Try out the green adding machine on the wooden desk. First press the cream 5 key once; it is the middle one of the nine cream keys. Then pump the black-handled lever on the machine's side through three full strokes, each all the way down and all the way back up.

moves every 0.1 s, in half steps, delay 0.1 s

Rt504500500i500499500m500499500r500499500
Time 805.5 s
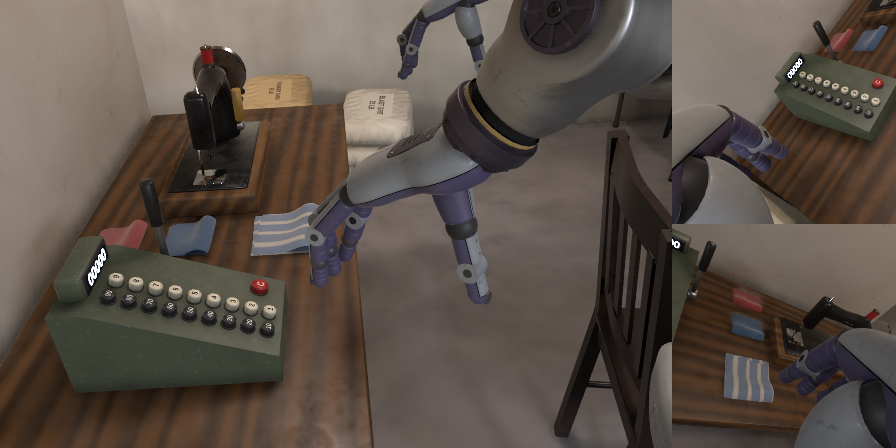C532 R539576476500600501411499545106t516488636i528615637m506616638r482616634 L510576353500600500589500455106t517512636i528385637m505384638r482384634

Rt520510500i500502499m500484501r501490501
Rt520521502i499487503m500482501r502482503
Rt514538502i498483504m500486502r502482502
Rt507539498i498482503m500482498r502482501
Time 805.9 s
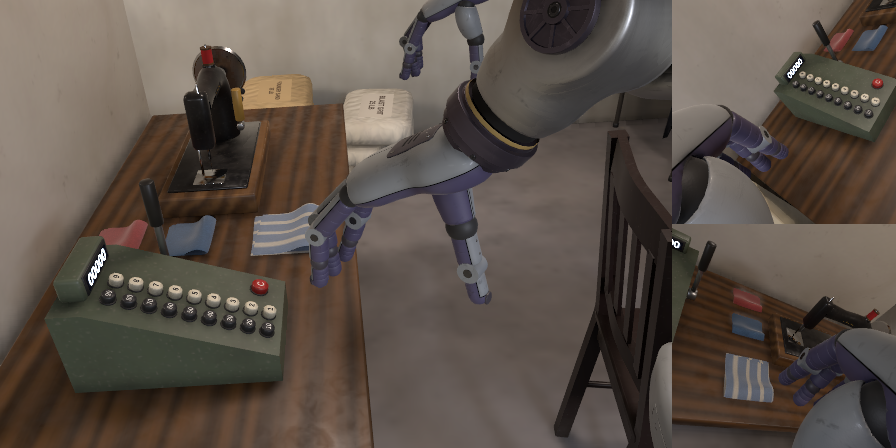C532 R539576476500600501411499545085t535503637i528608639m505600639r484602636 L510576353500600500589500455106t517512636i528385637m506384638r482384634

Rt505542492i498482502m500483498r502483499
Rt504540485i498482500m500483496r502483498
Rt503537480i498483499m500483495r501483497
Rt500533475i498483498m500484494r501483496
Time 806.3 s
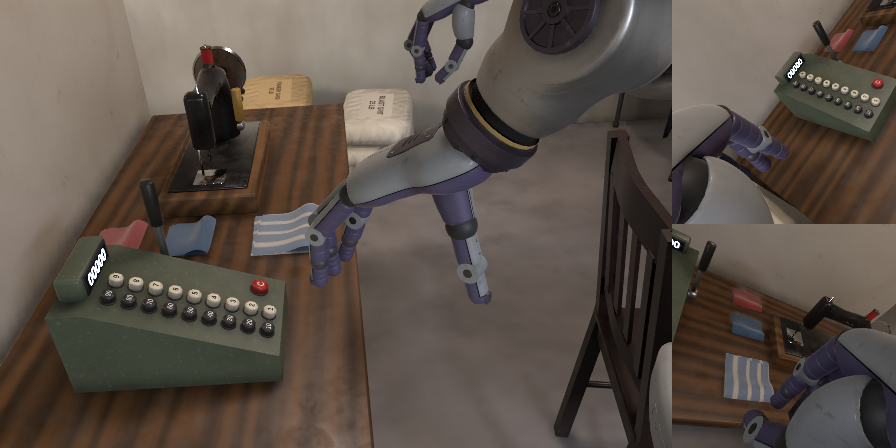C532 R539576476500600501411499545009t542556628i525584641m505580636r486580635 L510576353500600500589500455106t517512636i528385637m506384638r482384634

Rt497528473i499487499m500485494r501484495
Rt497519479i499489498m500485492r501484494
Ri499489498m500486491r501485493
Rt498504494i499491498m500487491r501486492
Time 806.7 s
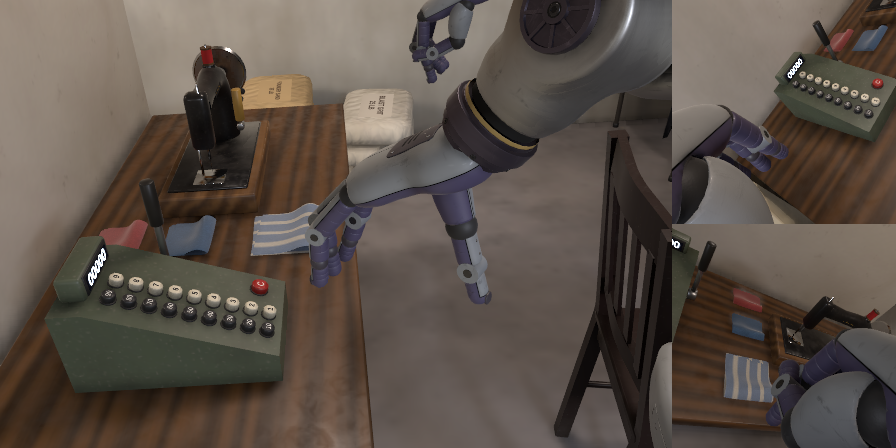C532 R539576476500600501411499545000t541588601i524568639m505559627r487559629 L510576353500600500589500455106t517512636i528385637m505384638r482384634

Rt502502495m500488490r501486491
R497502500t510502493m500489489r501487490
R482506496500496503500t508502495m500489489r501488489
R456512491501490504500t505501497m500491491r501489489
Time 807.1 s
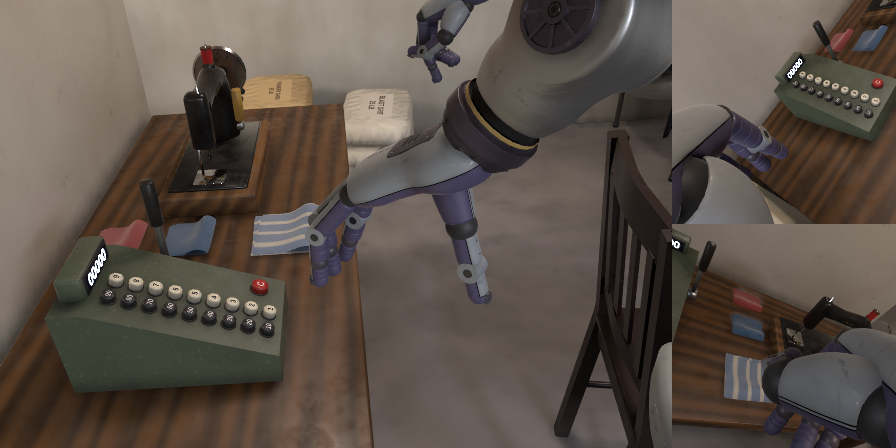C532 R539576476499600501411499545000t547592592i523560638m506543614r489541617 L510576353500600500589500455106t517512636i528385637m506384638r482384634

R428522484502484509500t503501498m500492492r501490488
R403532478501480512500t503501497m500492492r501491488
R382542469502476516500t503501497m500495495r500494490
R365552461503474520500t503501497r500497492
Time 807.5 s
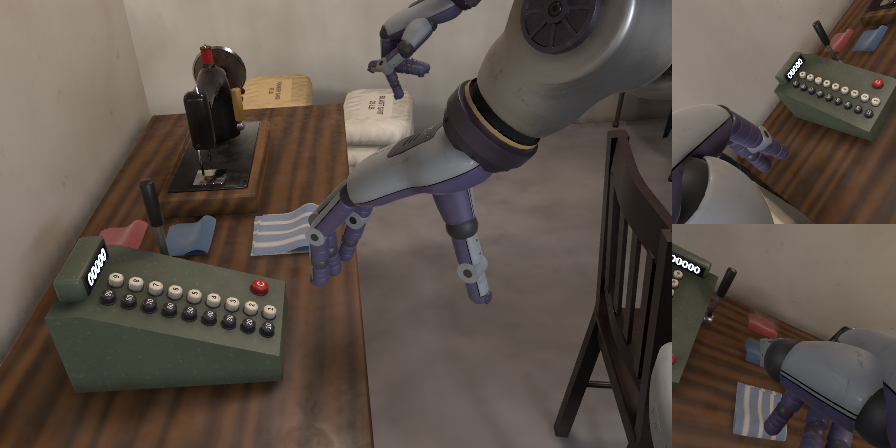C532 R521582472493600501406493533000t552593589i523560638m505532603r490528601 L510576354500600500589500455106t517512636i528385637m506384638r482384634

R357562453502474523500t503501497r500499494
R351572445501472524500t502501497r500500495
R351578439502474529500t501501497
R363582438502478529500r500500498
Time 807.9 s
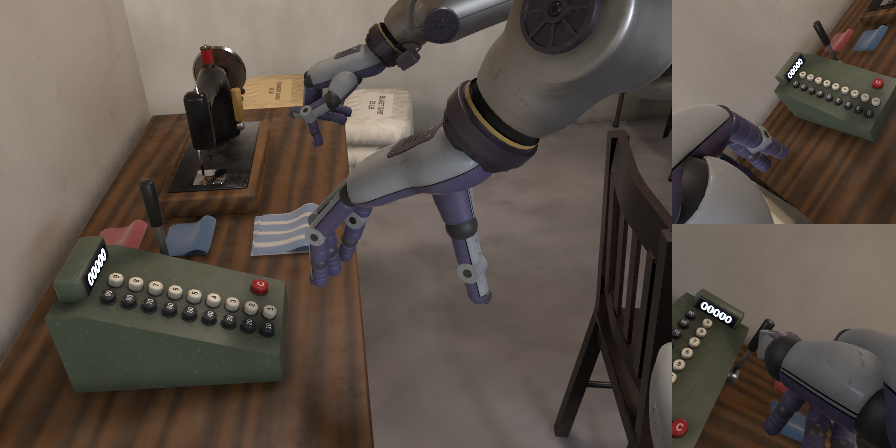C532 R488596462477597500404477513000t555595585i523560638m506531602r490526593 L510576353500600500589500455106t517512636i528385637m506384638r482384634

R371588432502478529500t499500499
R386588436502482529500
R403584441502486529500t501500501
R418582444502490526500
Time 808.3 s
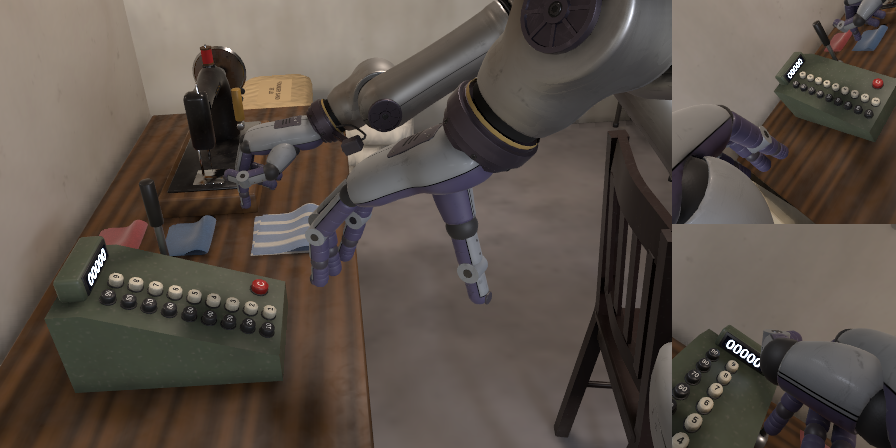C532 R460615447458591496409458498000t554595583i523560638m506531602r490526592 L510576354500600500589500455106t517512636i528385637m506384638r482384634

R438568454502494523500
R452560463502496519500t500500501
R468548471502498513500
R479534478502498509500
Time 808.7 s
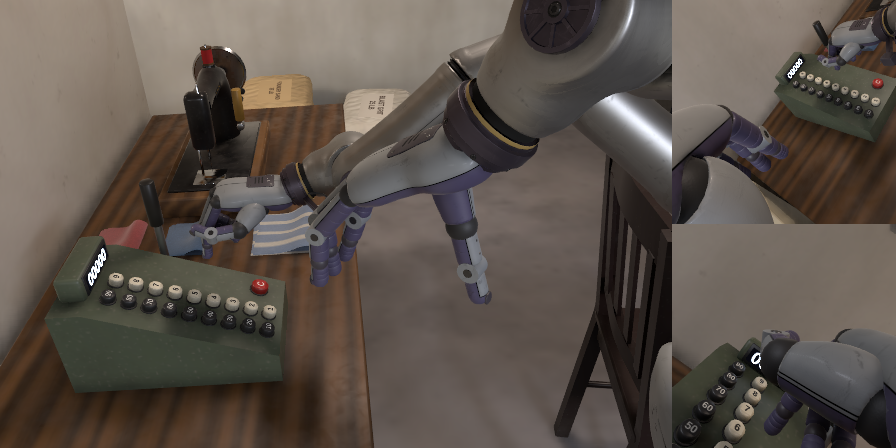C532 R447629438445583496417445493000t556595585i523560638m506531602r490526592 L510576354500600500589500455106t517512636i528385637m506384638r482384634

R490514490
R496504498500500503500
hold
hold
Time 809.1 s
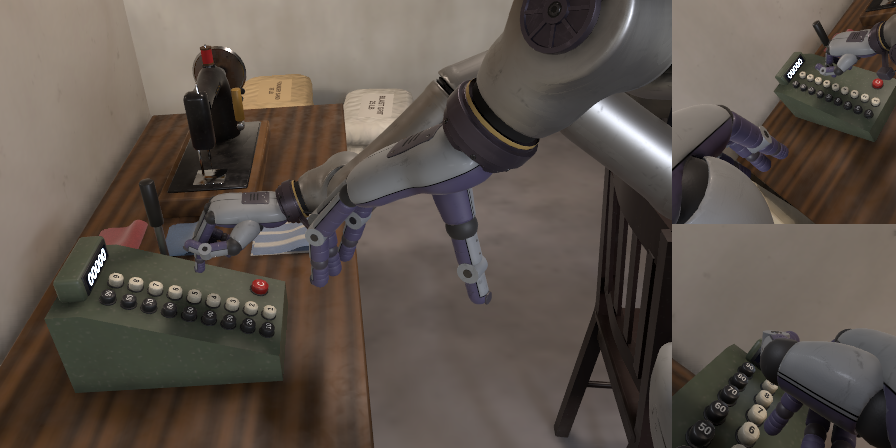C532 R445632436442581496419442493000t555595585i523560638m506531602r490526592 L510576353500600500589500455106t517512636i528385637m506384638r482384634

R494522499
R486542498
R484546499
R487536500
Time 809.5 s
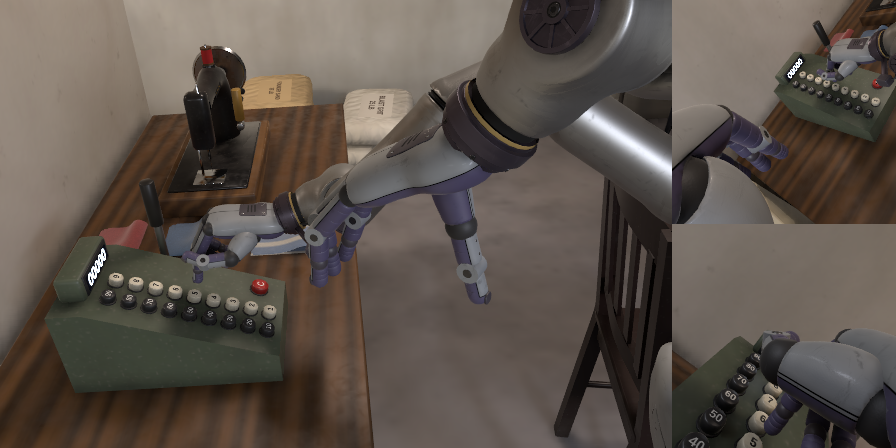C532 R443638436442582496419442493000t555595585i523560638m506531602r490526592 L510576353500600500589500455106t517512636i528385637m506384638r482384634

R490530500
R492524499
hold
hold
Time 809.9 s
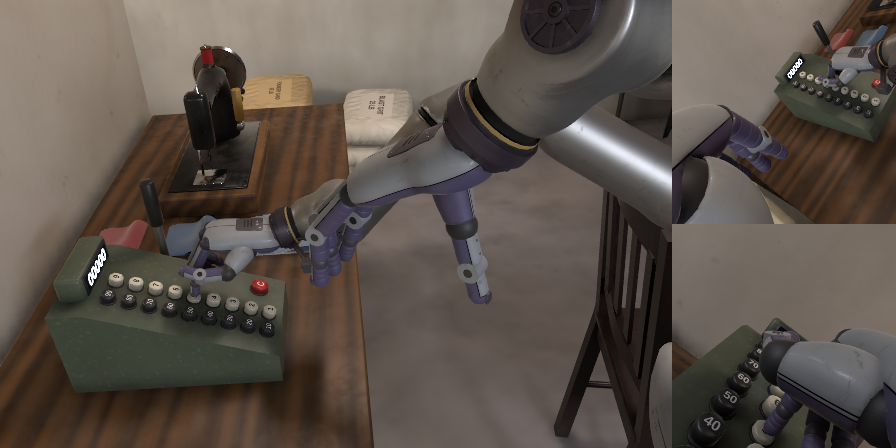C532 R441643436442581496419442493000t555595585i523559637m505531602r490526592 L510576353500600500589500455106t517512636i528385637m506384638r482384634

R500508500i500501501
Ri500502501
R500504500t505493509i501510500m500518523r499515524
R506484501501502502500t503473530i502517500m500539534r497546541
R514456505501502504500t481448546i502521499m500541529r496549535
R518430511500502507500t462441539i502524498m500531513r497534514
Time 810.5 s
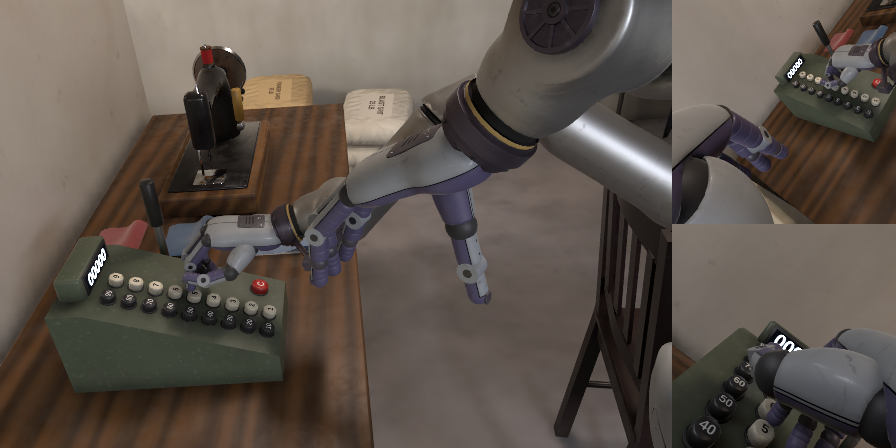C532 R442640436441581496420441493000t561579606i524572638m505558630r488555626 L510576353500600500589500455106t517512636i528385637m505384638r482384634

R518412521499504508500t464446522i502518500m500521504r498523504
R511410532499504508500t479464507i501514501m500520502r498521501
R503412543499504508500t489471501i501513501m500522501r498523501
R490422553500504510500t493481499m500517500r499516500
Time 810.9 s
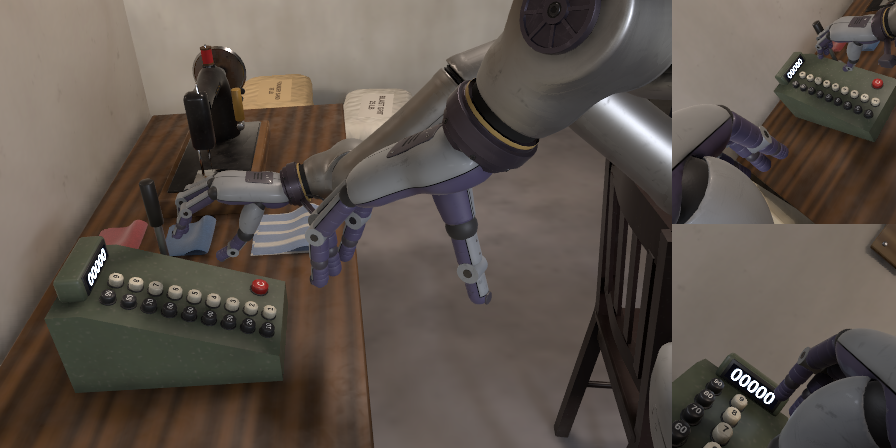C532 R445621442436576498424436495060t522515638i526595638m505590638r485591634 L510576353500600500589500455106t517512636i528385637m505384638r482384634

R477430560500504510500t495489499
R459448561500502510500t499496499
R446462561500502510500
R447478550499504508500t500499500
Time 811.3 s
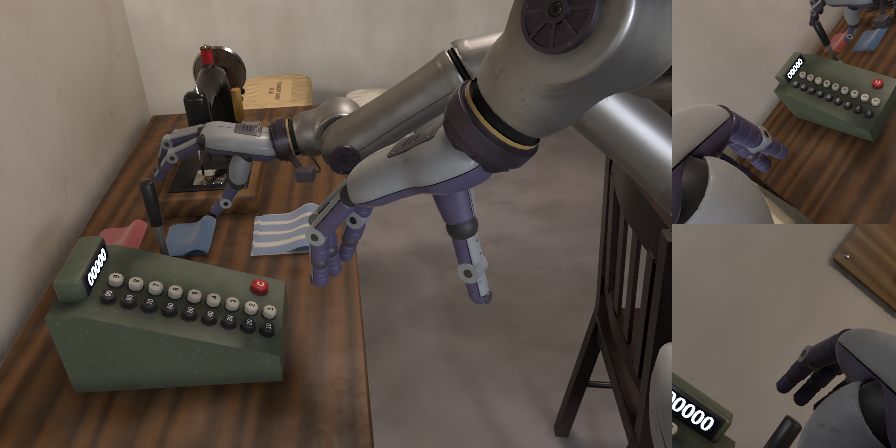C532 R438607455430572499428430497085t517501637i527602638m505603638r484603634 L510576353500600500589500455106t517512636i528385637m505384638r482384634

R460488533499504508500
R476496515
hold
hold
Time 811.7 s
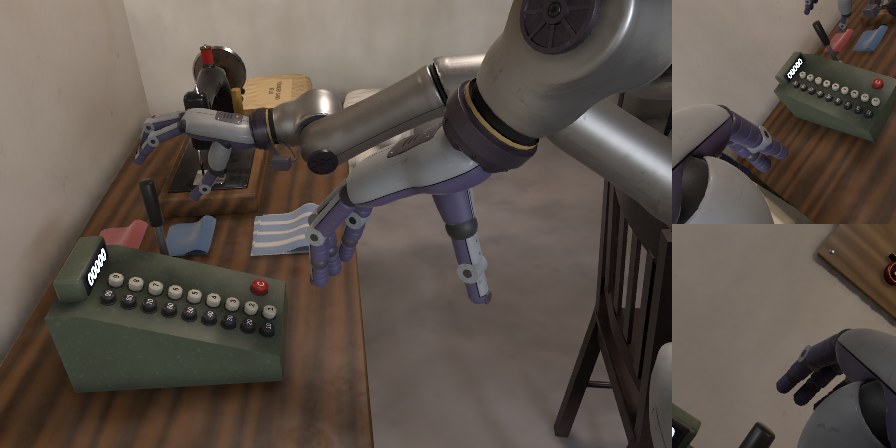C532 R430605461428569500431428499086t516500637i527602638m506603638r484603634 L510576353500600500589500455106t517512636i528385637m505384638r482384634

R500500500500500500500
hold
hold
R483508500t500502500i500496500m500497500r500498500
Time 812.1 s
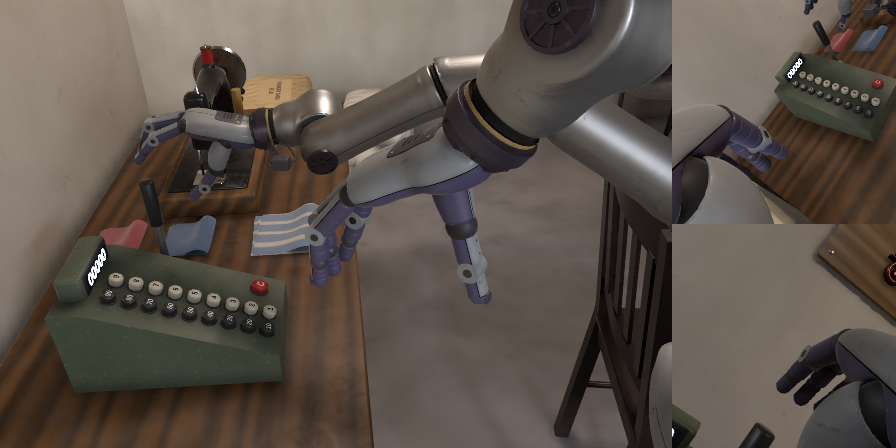C532 R430605461428569500431428499086t516500637i527602638m506603638r484603634 L510576353500600500589500455106t517512636i528385637m505384638r482384634

R467516500t500507500i499491500m500492500r501492500
R464528499t500511500i499487500m500488500r501489500
R470530500t500511500i499487500m500488500r501489500
R477536500t500510500i499488500m500488500r501488500
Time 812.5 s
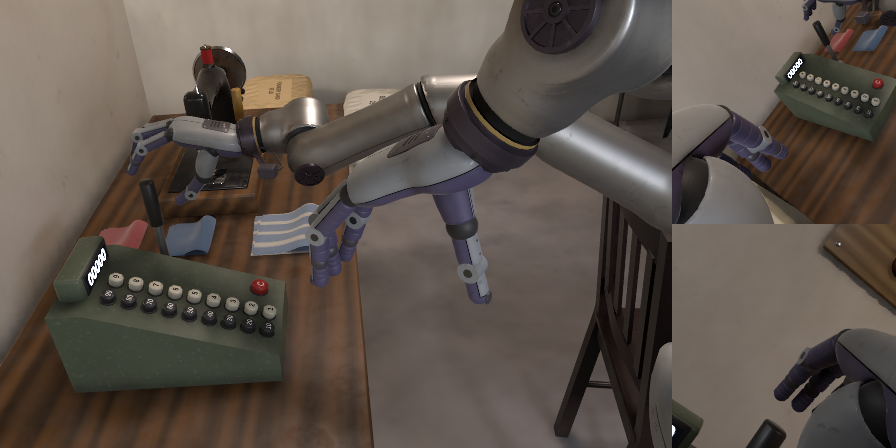C532 R424609461428569500431428499067t517508637i526591638m505593638r484593634 L510576353500600500589500455106t517512636i528385637m505384638r482384634

R486532498t500510500i499488500m500488500r501488500
R493522498t500510500i499490500m500488500r501488500
R497512500t500510500i500501500m500494500r501494500
Rt500501499i500497499m500499499r501494500
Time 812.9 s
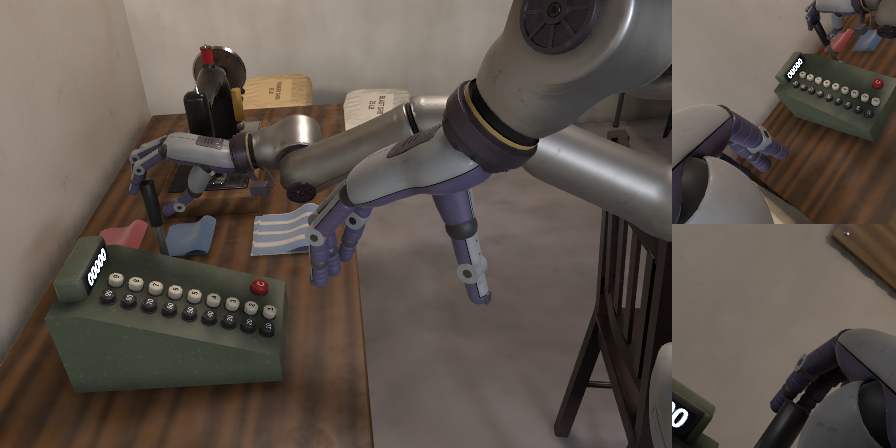C532 R422614461427569500431427499042t517521637i525580638m506578638r486579634 L510576353500600500589500455106t517512636i528385637m505384638r482384634

Rt501511497i499490498m500497498
R500504500t502524493i498480496m500492497
Rt503534488i498475493m500489496
R503506500t503530490
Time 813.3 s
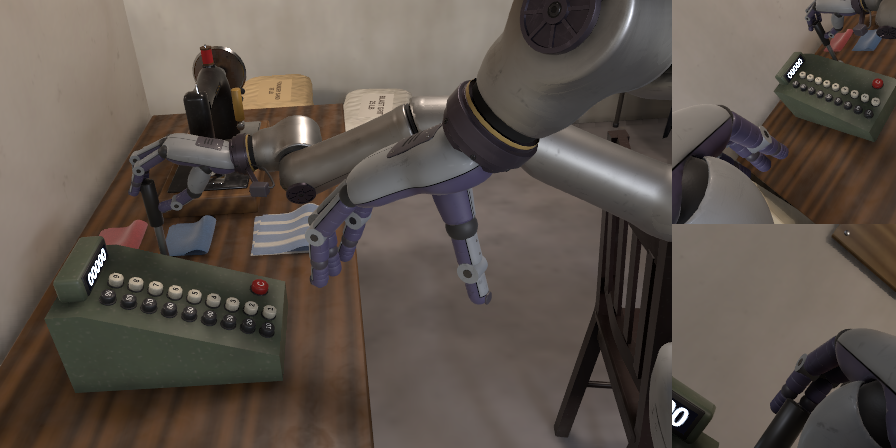C532 R421615461428569500431428499032t517528635i525579638m505575637r486574634 L510576353500600500589500455106t517512636i528385637m505384638r482384634

R510506500t503531489i498474492m500488496r500496500
R524508502501500504500t503528491i498476494m500490498
R552518503500498510500t503523493i498480495m500492498
R581530504500500513500t502518495i499484496m500495499
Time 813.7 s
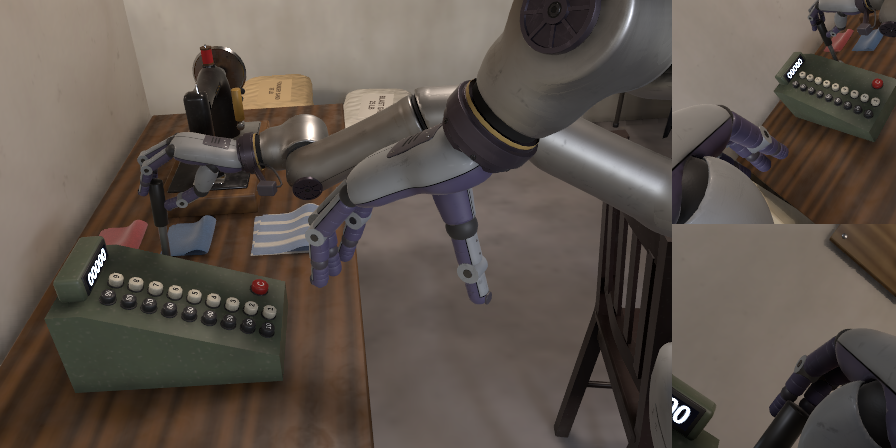C532 R426614461427568500432427498025t517532635i525575637m506572636r486571634 L510576353500600500589500455106t517512636i528385637m506384638r482384634

R592548503500500513500t501508498i499488497m500498499
R588562501500500513500t500499500i499493499m500499500
R583574500498500514500t500493502i500497500m500500501
R574586502498498511500t500490502i500499500
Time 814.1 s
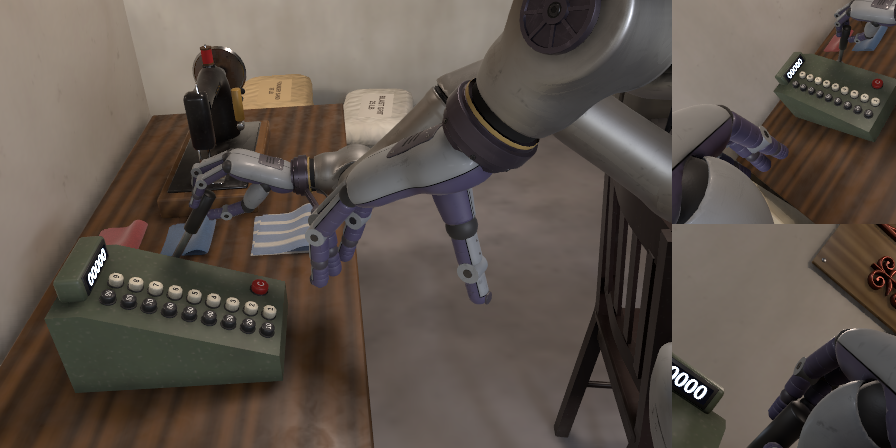C532 R444623461419559501441419498020t517536634i524572637m506573637r486570634 L510576353500600501589500455106t517512636i528385637m506384638r482384634

R558592504497498510500t499492502i500503500m500502500r499506500
R544594502499500508500i500501500
R526572501499500506500t500499501i500499500
R513548500i500495500m500496499
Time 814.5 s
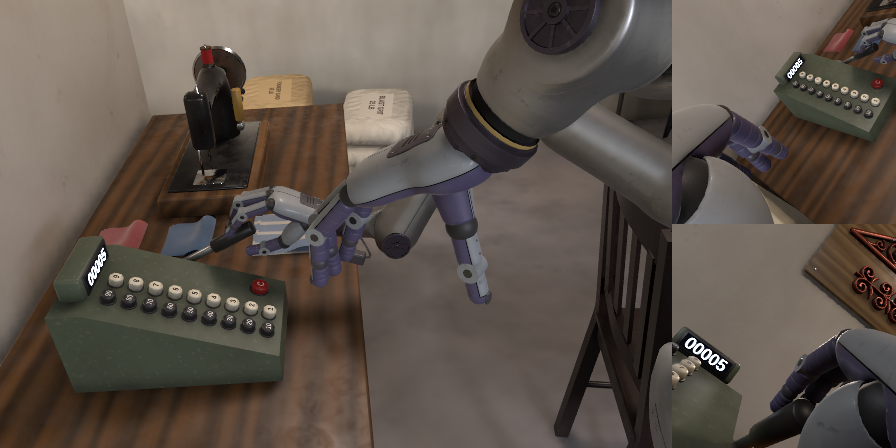C532 R455639461415552501448415499036t516527636i525580638m506580639r486576634 L510576353500600500589500455106t517512636i528385637m506384638r482384634

Ri499494500m500494499
R500516500i499492499m500493498
Ri499491499m500492498
R500516500i499490498m500491498
R500514500i499489498m500490498
R497506500i499488498
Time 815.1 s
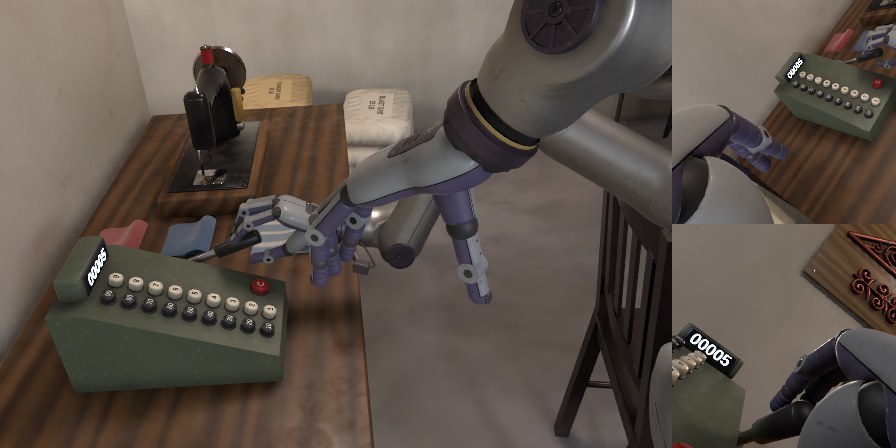C532 R456642461414550500450414498036t517528637i525580639m506580638r486576634 L510576353500600500589500455106t517512636i528385637m506384638r482384634

R493492500500500493500m500490497
R479462498500500490500i499489497m500491497
R463432498500500487500i499491498m500493498
R449422499499500486500
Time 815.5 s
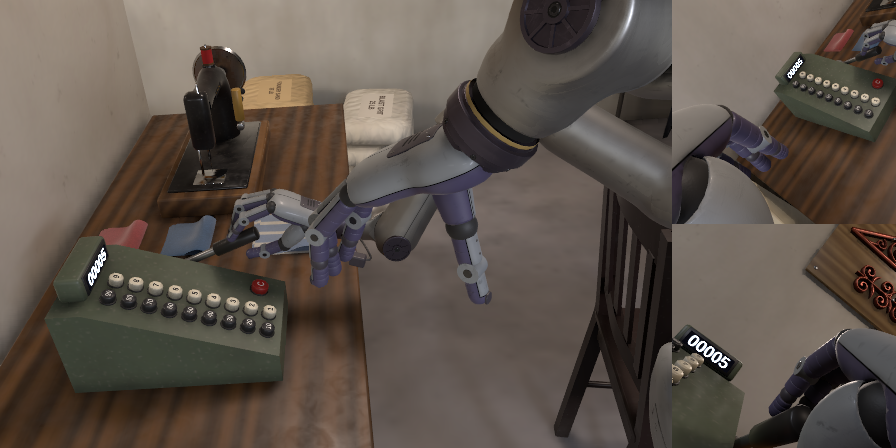C532 R454637461415553500447415498031t517528637i525575638m506574637r486576634 L510576353500600500589500455106t517512636i528385637m505384638r482384634

R436422498498500484500
R424432499501500484500
R416442501502502486500i500496499m500497499
R410458500500502487500m500498499
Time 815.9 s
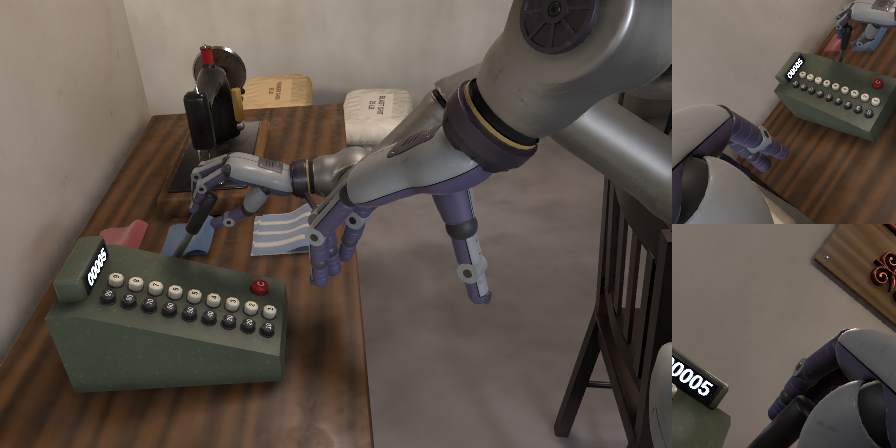C532 R439622461422562499438422498028t517528637i524572638m505572637r486576634 L510576353500600500589500455106t517512636i528385637m506384638r482384634

R411470502500500490500i500498499m500501500
R437484503501502494500i500499499m500504501
R465494504500502500500m500505501
R492498503t500504500i500495499m500504501
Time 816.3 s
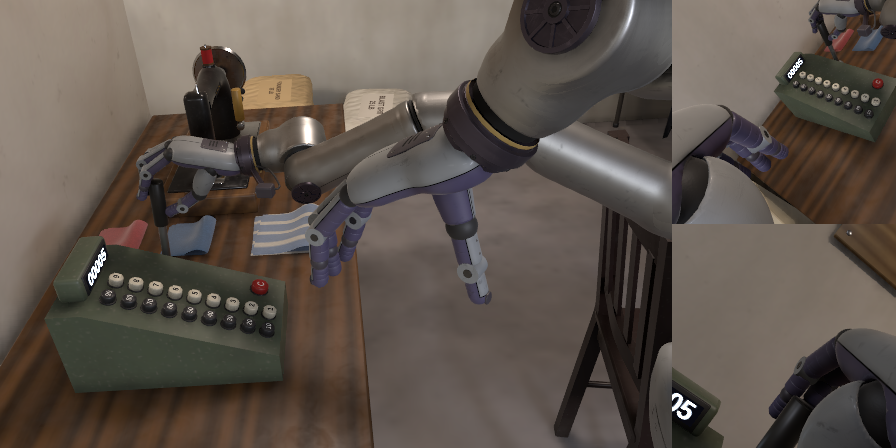C532 R422616460429570500430429498034t516524637i525576638m506572637r486576634 L510576353500600500589500455106t517512636i528385637m506384638r482384634

R516502505499500506500t500506500
R551508504498500511500t500506500
R580518507499500516500t501506499
R598532507499502516500t501505499i499493499
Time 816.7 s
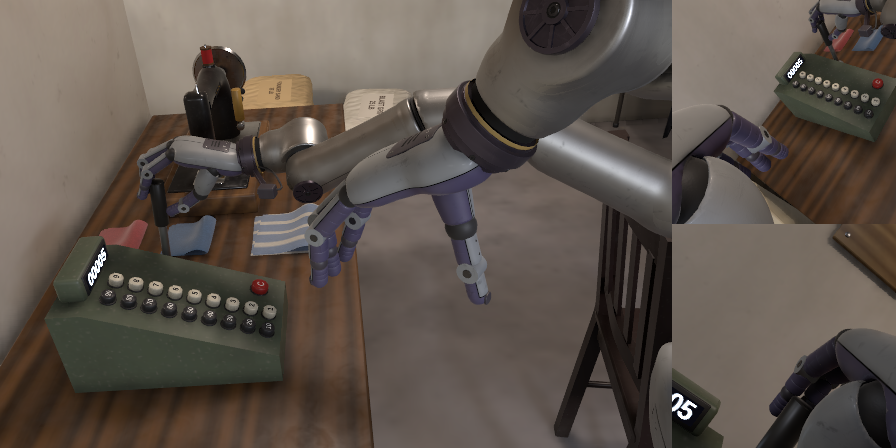C532 R426616460427568500432427498034t516526637i525577638m505576638r486576634 L510576353500600500589500455106t517512636i528385637m505384638r482384634

R603550507498500514500t500501500
R590568507500500513500t500498500i499493499
R578584507500500513500m500499500
R562596503498500511500t500498500
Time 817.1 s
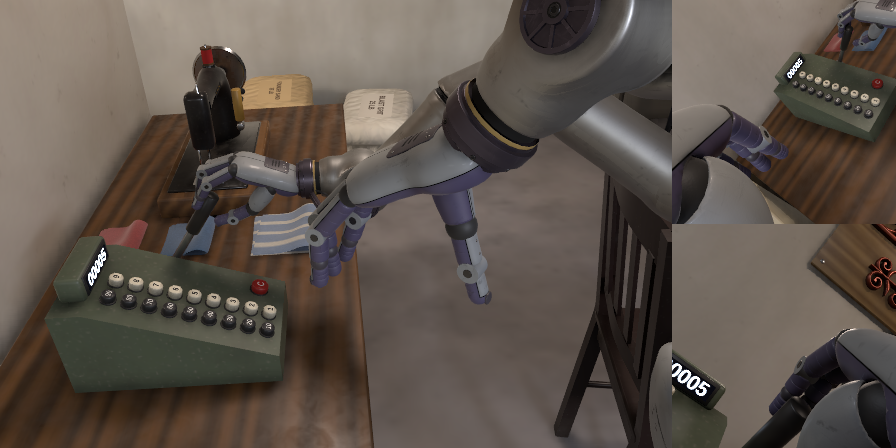C532 R446625461419559501441419498031t517529637i525577638m505577638r486576634 L510576353500600500589500455106t517512636i528385637m505384638r482384634

R548598501497498510500i499491498m500497499
R528578501
R512550499
R502516499i499491497
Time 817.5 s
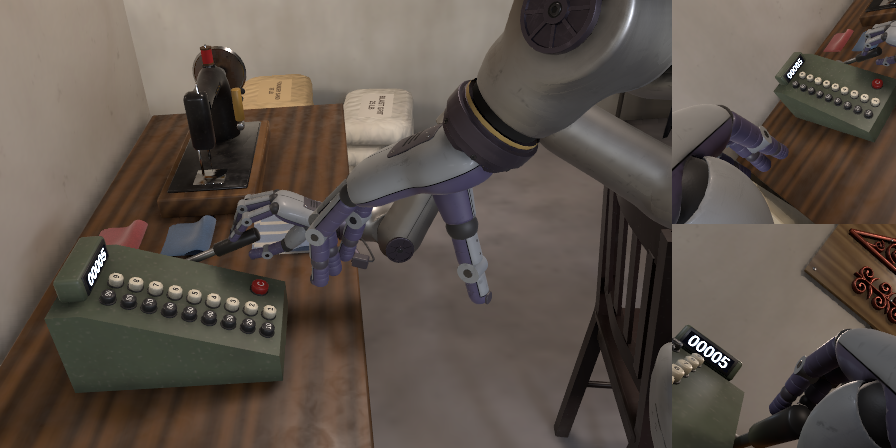C532 R456641461414551500449414498033t517528637i525577638m505577638r486576634 L510576354500600500589500455106t517512636i528385637m506384638r482384634

R494498499i499489497m500496499
R478464501498500491500m500495499
R463432501500500487500i499490498m500496499
R446420498501502484500
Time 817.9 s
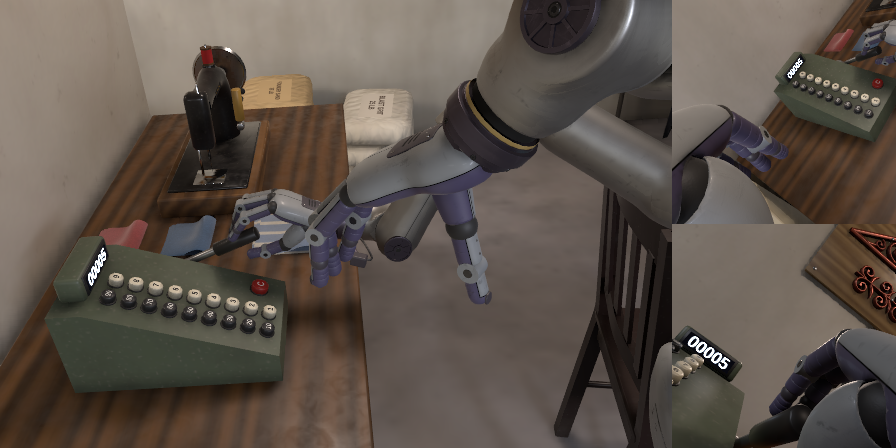C532 R454637461415553499447415499031t517528637i525575637m506576638r486576634 L510576353500600500589500455106t517512636i528385637m505384638r482384634

R433422498501502484500m500497500
R420430500501500484500
R410440500499500486500i499493499
R408456501500502487500
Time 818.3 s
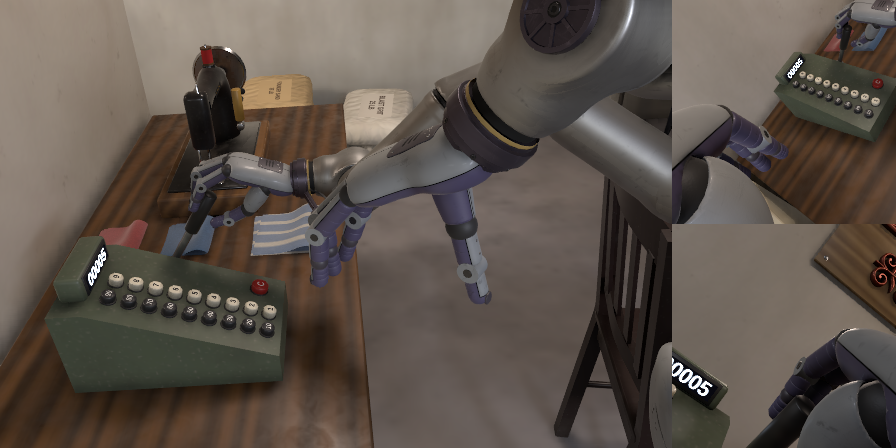C532 R439621461422562500438422498029t517528637i524573637m505574638r486576634 L510576353500600500589500455106t517512636i528385637m505384638r482384634

R412470503502502489500i500496500m500502500
R438484504i500498500
R466492505500502500500i500497499m500502500
R494498505t500506500i500495498m500501500
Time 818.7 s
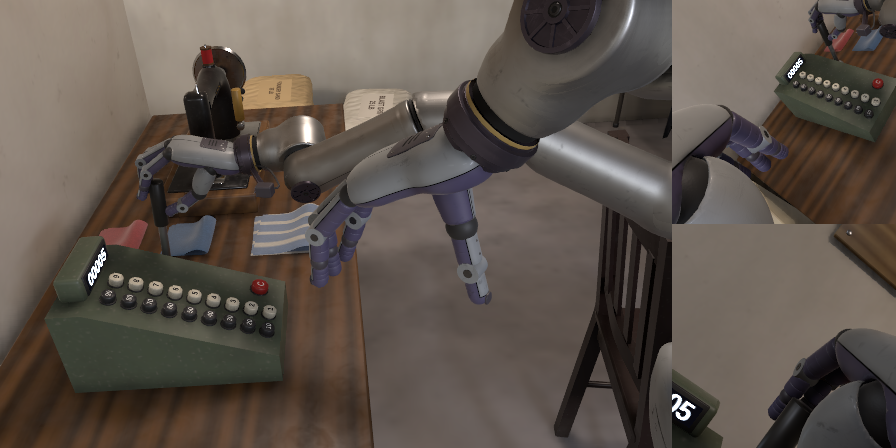C532 R422615460429570500430429498035t516523637i525574639m506574638r486576634 L510576353500600500589500455106t517512636i528385637m506384638r482384634

R516502505498500507500t500507500
R549508505498500511500t500507499
R580516507499500516500t500507499
R595534506499500516500t500506499
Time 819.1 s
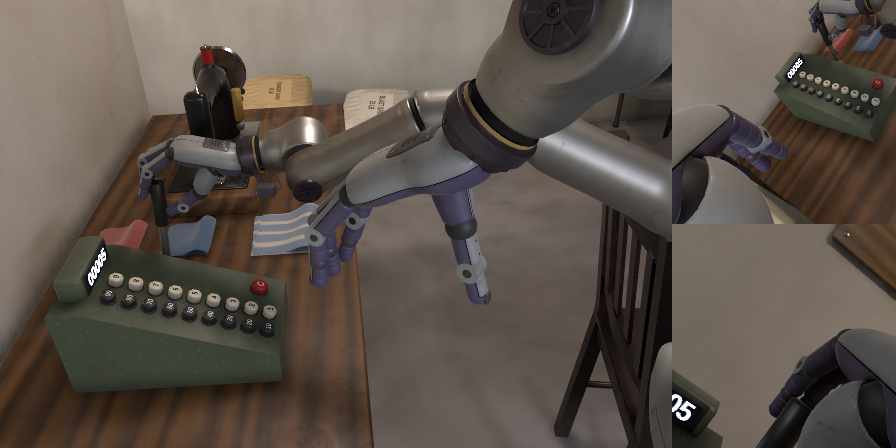C532 R426616460427568500432427498033t516526637i525576638m506575638r486576634 L510576353500600500589500455106t517512636i528385637m506384638r482384634

R599554508499500516500t500501500
R588572507498500514500t500498500
R579588505497500512500t500497500
R565598503498500511500
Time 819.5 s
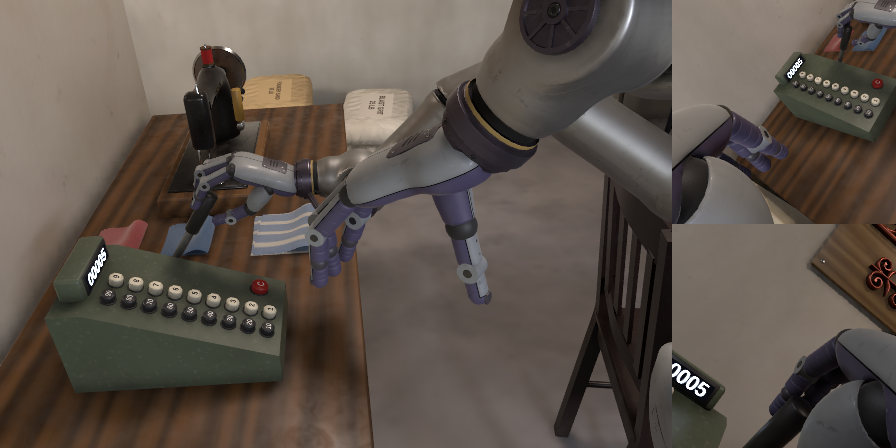C532 R445625461419558501442419498030t516530636i525576638m506576638r486576634 L510576353500600501589500455106t517512636i528385637m505384638r482384634

R550596503499500508500
R530578503498500504500i499491499
R511546502m500498500
R501518502
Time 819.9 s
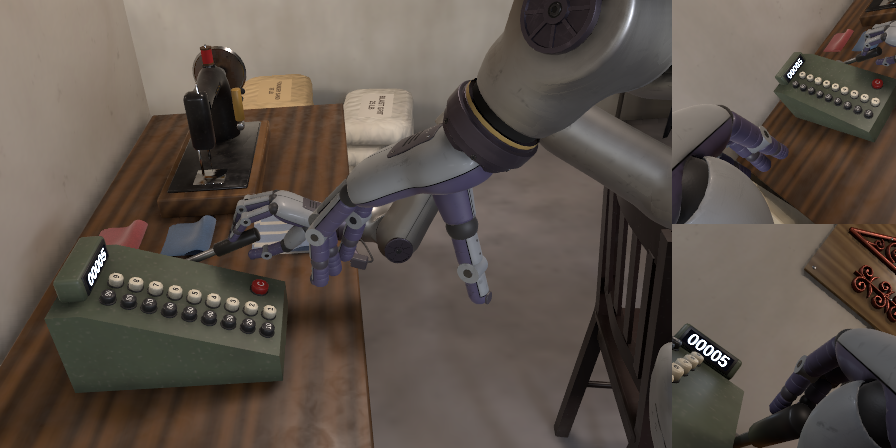C532 R456641461414551500449414499033t516528636i525577638m505577638r486576634 L510576353500600500589500455106t517512636i528385637m506384638r482384634

R496498501i499488497m500496499
R482464499500500490500
R466432498500500487500i499489498m500496499
R447420500501500484500i499490498
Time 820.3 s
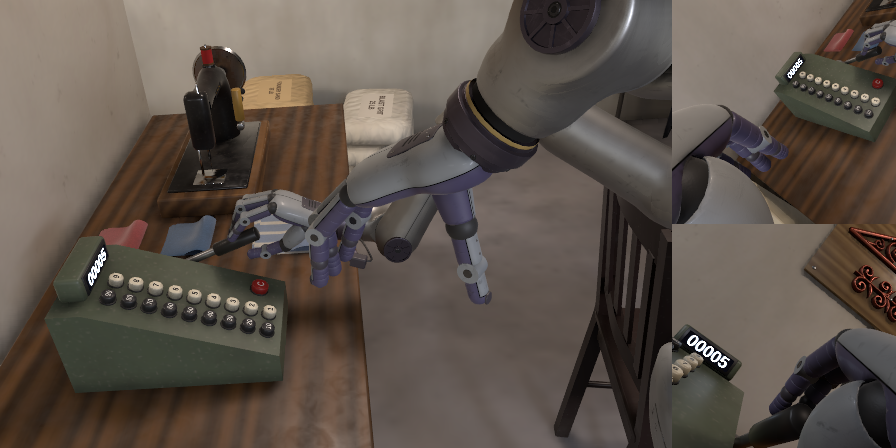C532 R454638461415553500447415499032t516528636i525576638m506576638r486576634 L510576353500600500589500455106t517512636i528385637m506384638r482384634

R434420499501500484500i499490498
R424430499499500486500m500497499
R416442498499500486500m500498499
R409458499500502487500i499494498
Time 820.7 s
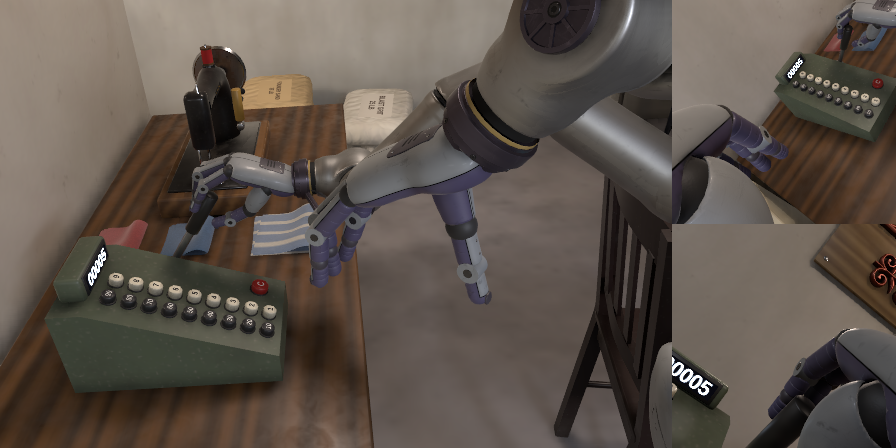C532 R440622461422562499438422498029t516528636i524572638m506574638r486576634 L510576353500600500589500455106t517512636i528385637m506384638r482384634

R412470499502502489500i500496498m500502500
R434482499i500499499
R466492501500502500500i500498499m500502501
R482498503
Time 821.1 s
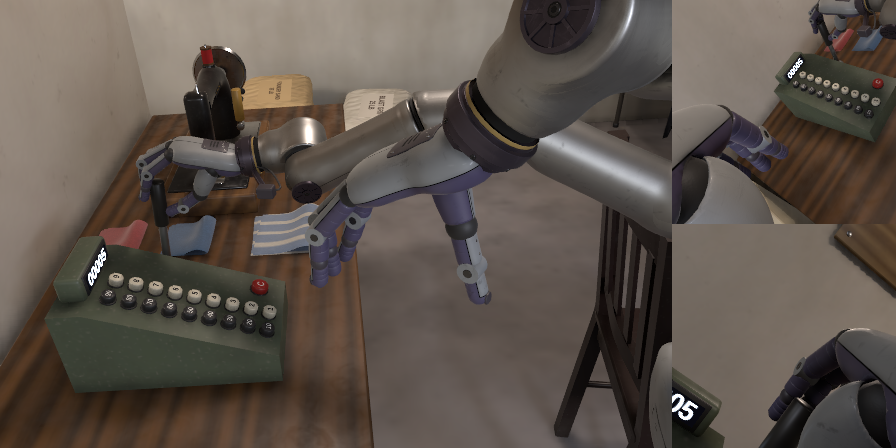C532 R423616460428570500430428498033t515524637i524573637m505575637r486576634 L510576353500600500589500455106t517512636i528385637m505384638r482384634

Rt502505500i500496499
hold
Rt503506500
R499498506t503502501i500500499m500503499r500504500
R502496506t504495501i501507500m500510499r499510500
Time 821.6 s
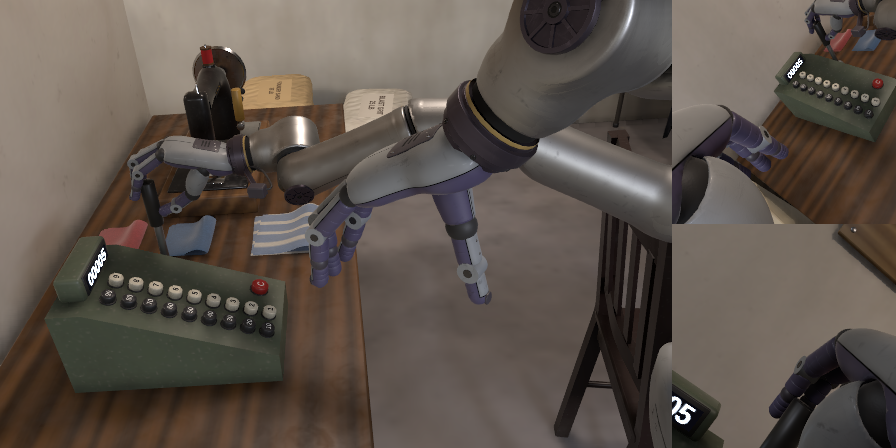C532 R421615460429570501430429498035t515524637i525575638m506577639r486576634 L510576353500600500589500455106t517512636i528385637m505384638r482384634

R505490506t504487500i501514500m500515498r499513500
R505480506t503480499i502521500m500519499r499515500
R507472502t500480499i502523500m500517500r498517500
R519462498t498482500i502518500m500515501r498518500
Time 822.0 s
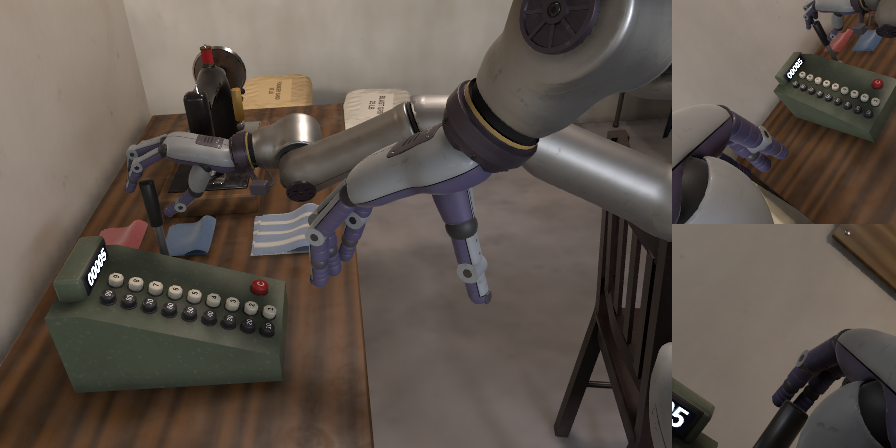C532 R422613461428569501431428499063t519512637i526590638m506593637r485590634 L510576354500600500589500455106t517512636i528385637m506384638r482384634

R534452499t498484500i501515500m500515501r498517500
R557452502t499488499m500512500
R577462502i501505500r499508499
R588476501i500502499
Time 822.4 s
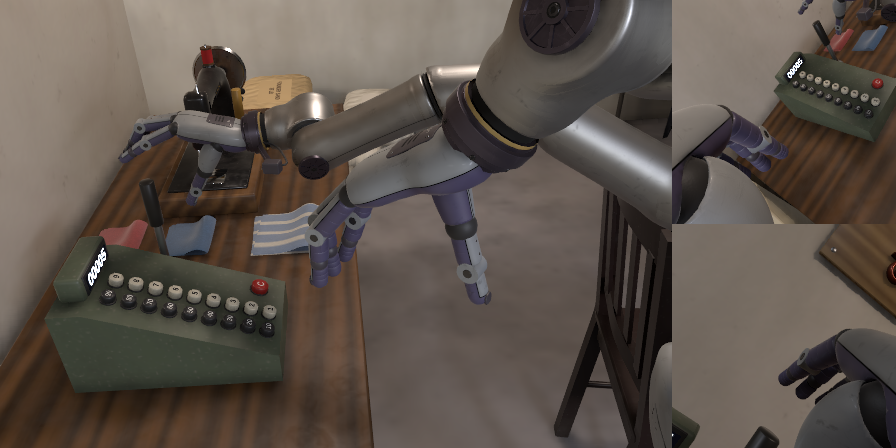C532 R429604461427569500431427499106t517490636i528613638m505613638r483612634 L510576353500600500589500455106t517512636i528385637m505384638r482384634

R588488501
R577496502r500501500
R560500503
R531502502
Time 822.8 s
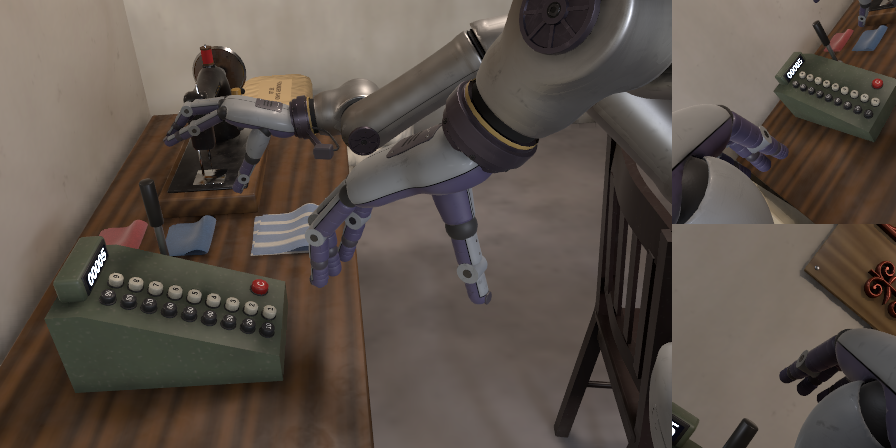C532 R448600461427568501432427499106t517488636i528615637m505615638r482616634 L510576353500600500589500455106t517512636i528385637m505384638r482384634

hold
hold
hold
hold
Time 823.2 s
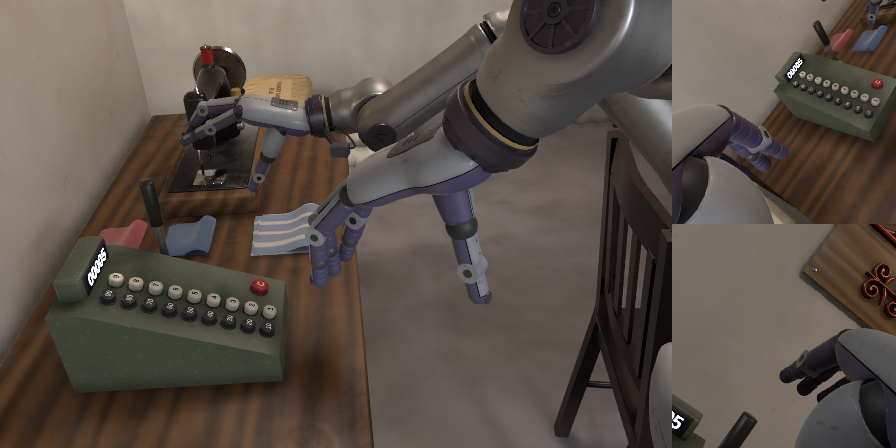C532 R452601461427569500431427499106t517488636i528615637m505615638r482616634 L510576353500600500589500455106t517512636i528385637m506384638r482384634

hold
hold
hold
hold
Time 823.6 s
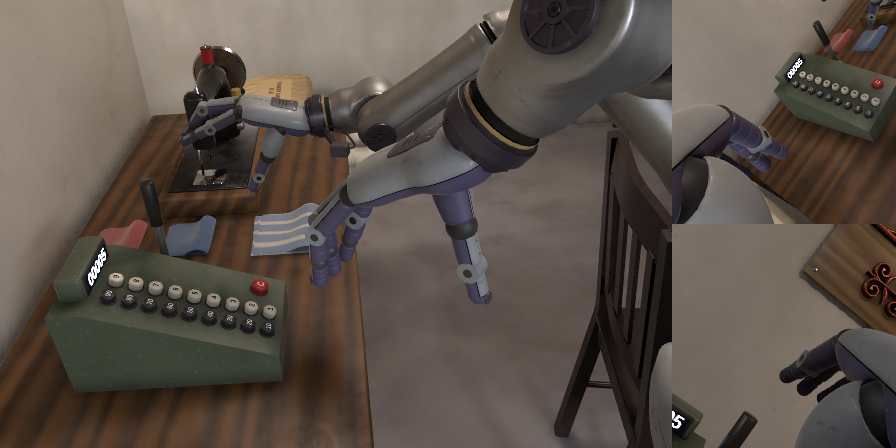C532 R452601461427569500431427499106t517488636i528615637m506615638r482616634 L510576353500600500589500455106t517512636i528385637m505384638r482384634

hold
hold
